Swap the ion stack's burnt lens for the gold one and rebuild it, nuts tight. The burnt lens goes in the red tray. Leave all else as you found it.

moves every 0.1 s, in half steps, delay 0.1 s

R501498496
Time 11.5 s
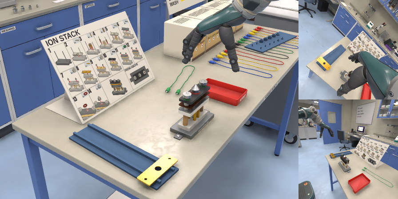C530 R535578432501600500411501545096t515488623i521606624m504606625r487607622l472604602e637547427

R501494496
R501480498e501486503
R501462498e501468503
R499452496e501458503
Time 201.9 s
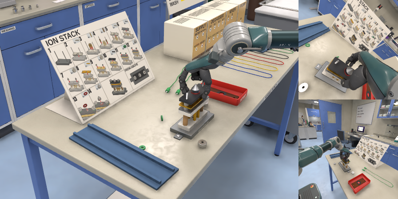C530 R537627486500600500418500558051t515514624i524580625m506579625r490540562l478539557e640578471

R501476498r500499503
R501456496
R498440493r500501501
R493434489r500501501
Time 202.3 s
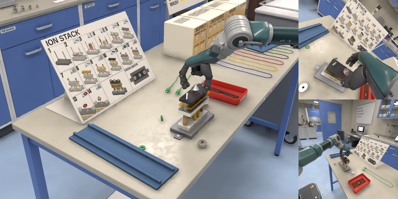C530 R536619486500600500419500558051t515514624i523580625m506579625r490539565l479539560e639578471

R481444481r500501501
R467460472
R462474468
R466484469
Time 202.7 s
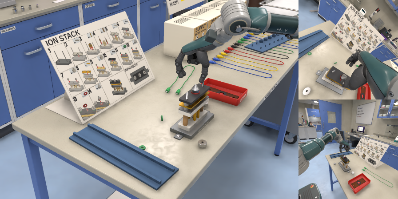C530 R530610481500600500419500558051t515514624i523580625m506579625r490540566l479539560e632574474

R482492479
hold
R501498496
hold
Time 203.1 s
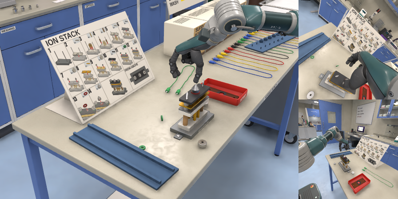C530 R528609479500600500419500558051t515514624i523580625m506579625r490540566l479539560e630573475

hold
Rt500497501i500503501m500495499
R501500498t500489501i497512501m499483489
Rt500481500i494520500m499470471
Rt500479498i493520498m500472458
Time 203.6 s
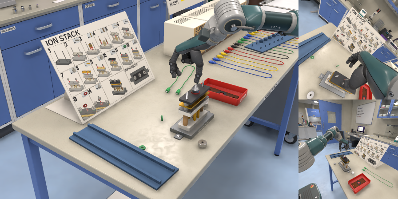C530 R528609479500600500419500558056t515507626i522589627m505566617r490540566l479539560e629573475

Rt500485497i495512497m501486466
Rm501496481
Rm501499493
Rt500499500m500499497
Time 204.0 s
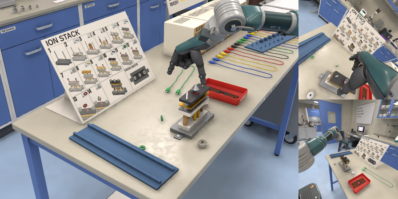C530 R528609479500600500419500558072t515488623i515605624m506544576r490540566l479539560e630573475

hold
hold
R482500483500502500500t500508502i500497501
R464500469t500512501i500492501
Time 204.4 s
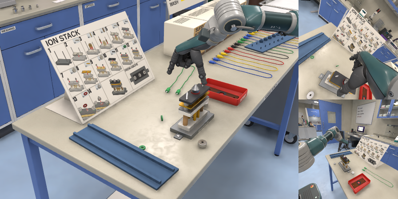C530 R527609479500600500419500558072t515488623i515605624m506544574r490540566l479539560e628572476

R454500461500502500500t500511501i500488501
R452500461500504500500t500509499i500490500
R455502459t501509494i500494498
R455502459500502500500t500511486i499492489
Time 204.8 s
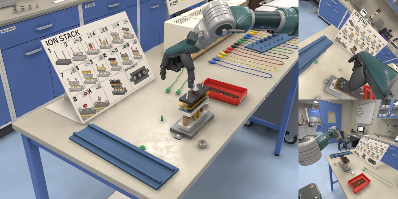C530 R517610471500600500420500560050t515503624i515591626m506543574r490540566l479539560e616568479

R454500461500502500500t501511484i501488482
R452502461500504500500t500509488i501490485
R453506459t501511495i501491493e438482502
R455510459502502501500t500502500i500501500e441482499
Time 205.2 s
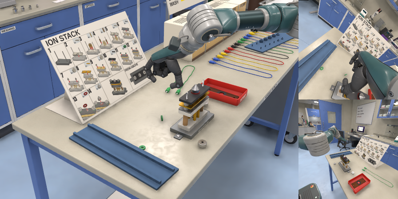C530 R507611464500600500421500562028t516517607i516577608m506544574r490540566l479539560e602564480

R457520464502502501500t501505498i501495498m500500498r500500499l500500499
R462532468500502500500t501502499i501495499m501500500r500500501l500499500
R472544476t500502499m500500501r500500501
R481552481499502502500t500501501m500500501
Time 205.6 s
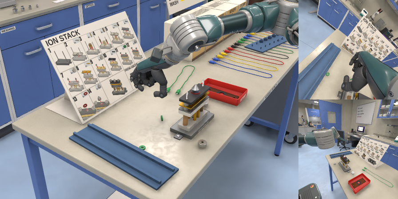C530 R498616457501600500422500563020t517523606i517571607m506543574r490540566l479539559e591563480

R489556488t499500500
R496558492t500504499i500495499m500500498r500500498l500501499
R499560497t500501500i500500501m500500499r499500500l500501500
R501560498t500503499i500497499r500500499
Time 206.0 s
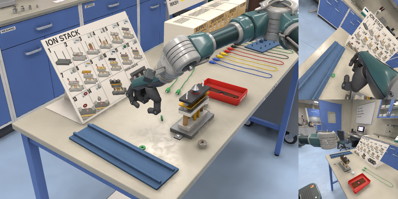C530 R496628455500600500423500563016t517525606i517567607m506544573r490540565l479539559e588568480

R501560498t501499500i500502500m500500501r500500501e490518499
R501558496
R499554496t500498501
R501550496
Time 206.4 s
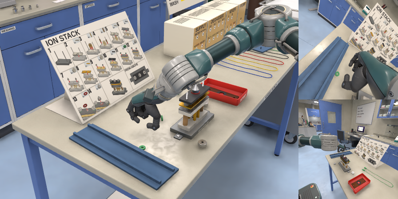C530 R496641455500600500422500563017t517525606i517569607m506543574r490540566l478539560e585572480

R501530498
hold
hold
hold
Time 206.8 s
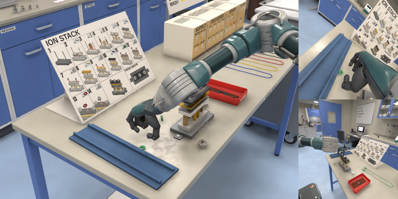C530 R496647455500600500422500563018t517524607i517569607m506543574r490540566l478539560e585574480

R498524499
R494548498
R494552498
R496538499
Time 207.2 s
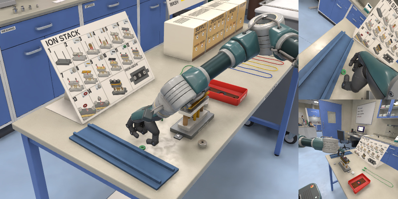C530 R495654455500600500422500563018t517524607i517569607m506543574r490540566l478539560e583577479

R501526498
R503518499
hold
R501502496
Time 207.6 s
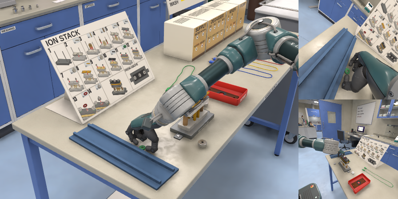C530 R495659455500600500422500563018t517524607i517569607m506543574r490540566l478539560e582579479

hold
hold
R501500498
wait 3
Rt500505500i500496501
hold
Ri500495500
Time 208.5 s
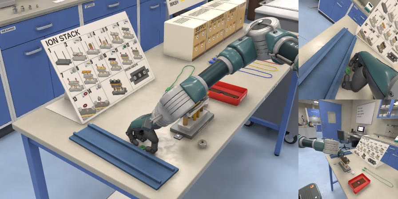C530 R495659455500600500422500563013t517528607i517567608m506543574r490540566l478539560e582579479

Ri501495500
Rt501502500i501495500
Ri501495500
Rt500503500i500495500
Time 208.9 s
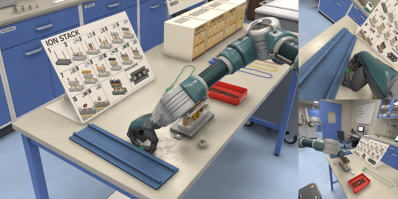C530 R495659455500600500422500563008t518530607i518561608m506543574r490540566l478539560e582579479

Rt500500499i500499499
Rt500502498i500497498m500500498r500500498l501500498
Rt500503498m500500497r500500497
R501496498t500504499i500496499m500500497r500500497l501500497
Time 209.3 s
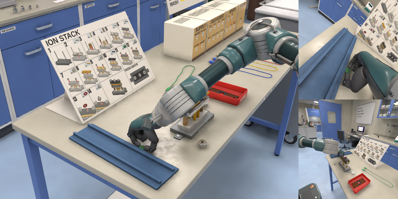C530 R495659455500600500422500563007t518531606i518560608m506544572r490540564l479539558e582579479

R501488498t500503499m500500497r500500497
R501482496i501495498m500500497r500500497l500500498
R501478496t500502499i501496498m500500497r500500497l500500498
R501484498r500501498l500501498
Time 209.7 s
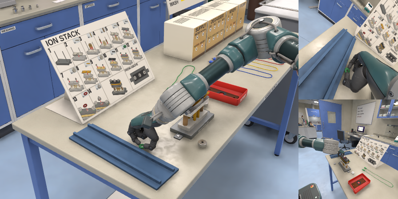C530 R495656455500600500422500563006t518531607i518560608m506544568r490540561l479540555e582578479

R501492498
hold
hold
R501476498
R501450498
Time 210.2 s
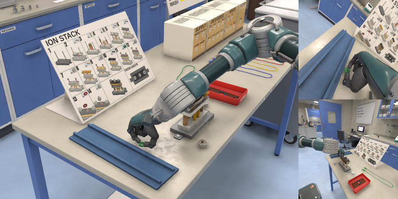C530 R495655455500600500422500563006t518531607i518560608m506544567r490541560l479541554e583577479

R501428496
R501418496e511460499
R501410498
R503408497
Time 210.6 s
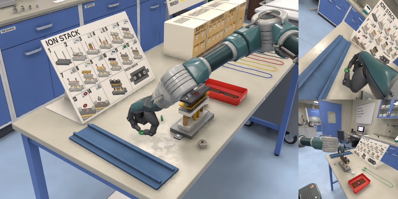C530 R495640455499600500423499563006t518531607i518560608m506544567r490541560l479541554e586570479

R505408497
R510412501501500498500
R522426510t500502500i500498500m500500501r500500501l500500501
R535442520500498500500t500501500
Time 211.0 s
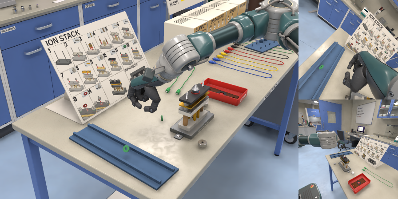C530 R496621456500600500423500563002t518533606i519557607m506543567r490541560l479541554e591564479

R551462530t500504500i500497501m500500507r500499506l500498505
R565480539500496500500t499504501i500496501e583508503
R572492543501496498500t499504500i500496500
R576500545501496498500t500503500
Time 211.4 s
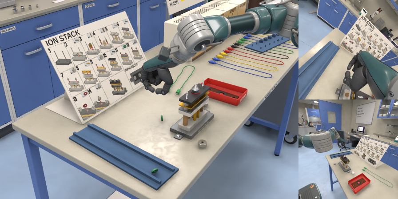C530 R508613463500600500421500562000t517537606i519553608m506543574r490540566l478539559e608565480

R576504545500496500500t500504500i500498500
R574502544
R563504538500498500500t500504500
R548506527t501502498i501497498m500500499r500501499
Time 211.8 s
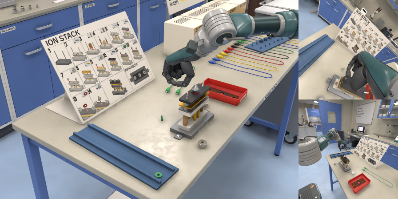C530 R524614473500600500420500560000t517540607i519552609m506543574r490540566l478539559e627572476

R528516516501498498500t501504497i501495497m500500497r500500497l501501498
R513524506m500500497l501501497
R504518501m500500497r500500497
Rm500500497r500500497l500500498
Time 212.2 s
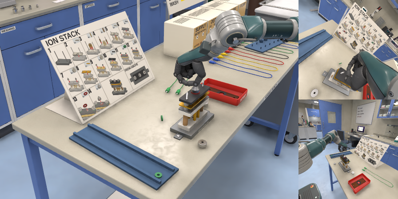C530 R529618477500600500419500559000t517540606i519551608m507543571r491540563l479540557e631574475

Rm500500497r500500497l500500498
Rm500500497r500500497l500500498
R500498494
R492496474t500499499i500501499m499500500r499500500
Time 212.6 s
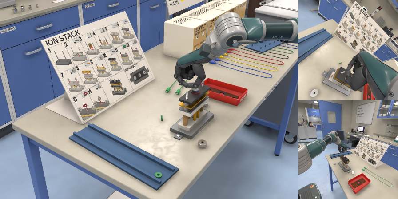C530 R529618477500600500419500559000t517540606i519551608m507544568r491540560l479540554e631574475

R481492449502502501500t500491500i499511500m500500502r499500503l500500503
R468488421502506501500t500485502i498517500m500500502r500499504
R459488402500506500500t500487501i498515501m500498504
R457498390500506500500i499508500m500500505r500500502l500500502e406466521
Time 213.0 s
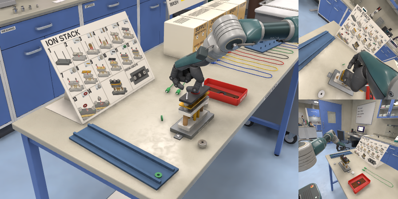C530 R524617465500600500421500561010t517529607i518565608m506543569r490539563l478540557e620570478

R457512390r500500502e392466514
R458530395500504500500l500500502e382472506
R461548398r500501501e378486499
R461556402r500501501
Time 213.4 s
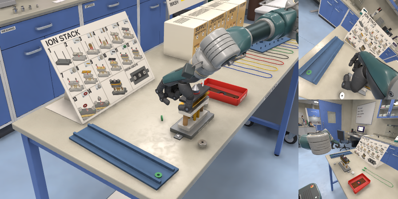C530 R515621443500600500423500564017t517525607i517569608m506543574r490539565l478539559e594564480

R463560409
R472566427
R483570450
R492566474
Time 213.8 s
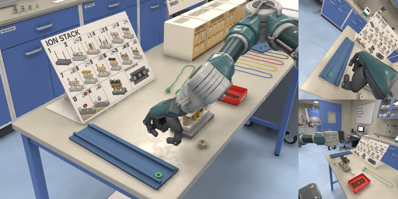C530 R507635426500600500423500564017t517525607i517569608m506543574r490540566l478540559e572569476

R497554490
R501532496
hold
hold
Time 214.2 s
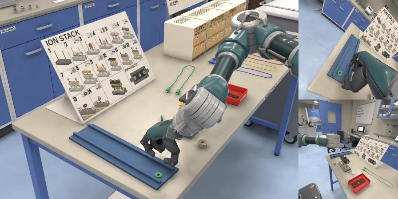C530 R507644424500600500423500564017t517525607i517569608m506543574r490540566l478540559e569574475

hold
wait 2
R498498499
hold
hold
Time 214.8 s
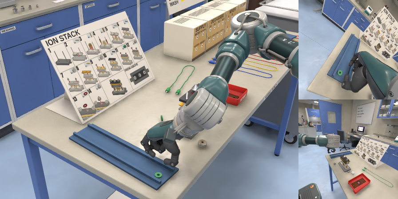C530 R507644424500600500423500564017t517525607i517569608m506543574r490540566l478540559e569573475

hold
R499526496
R496552492501500503500
R496556492e484526492
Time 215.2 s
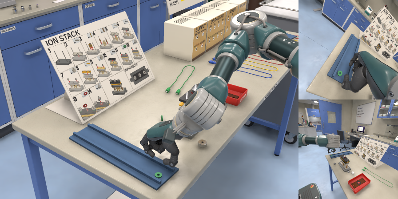C530 R506648424500600500423500564017t517525607i517569608m506543574r490540566l478540559e568577475

R498544493
R499530496
R501520496
R501510498
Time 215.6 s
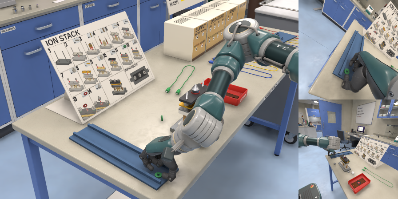C530 R506656423499600501423499564017t517525607i517569608m506543574r490540566l478540559e566580474

hold
hold
R501500498t500506500i500495500
Rt500511500i501489500
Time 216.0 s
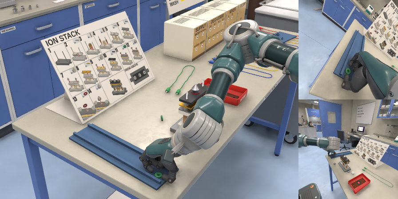C530 R506657423499600501423499563016t517525606i517568608m506543574r490540566l478540559e566580474

Rt500502499i500499499
Rt500503499i500498499m500500497r500500497l501500498
Ri500499499
Rm500500497r500500497l501500497
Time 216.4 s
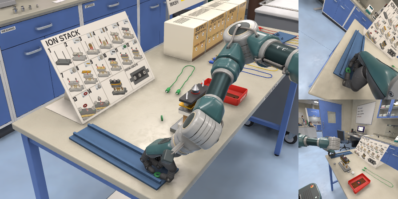C530 R506657423499600501423499564007t517532606i518563607m507543571r490540563l479540558e566580474

Rt501502499i501498499m500500497r500500497
Rt501503499i501498499m500500497r500500497l500500498
Rm500500497r500500497l500500498
Ri500497500m500500497r500501498l500500498
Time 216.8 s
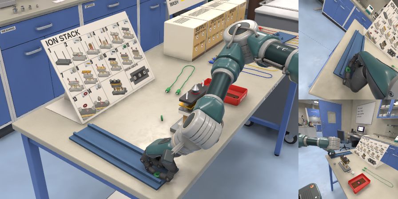C530 R506657423499600501423499564006t518533605i519563607m507544568r490540560l479540555e566580474

Rm500500497r500501498l500501498
Rm500501498l500501498
Rt500503499i500497499r499501499
hold
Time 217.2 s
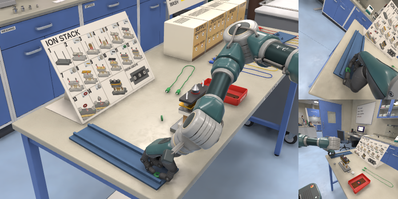C530 R506657423499600501423499563006t518532606i518562607m507544565r490541558l479541553e566580474

hold
hold
R501492498r500501500
R503486499
R503482499m500500501l500500501
